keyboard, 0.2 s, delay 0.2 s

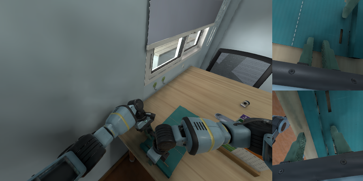R 92 593 161, -8 99 -7, 73 11 68, 50. L 90 599 277, 45 76 -47, -73 1 -69, 18. Head -3 41. Camera 617, 0 66 75, 100 0 0

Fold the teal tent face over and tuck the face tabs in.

R> d10 r19 w10 i2 l2 L> x1
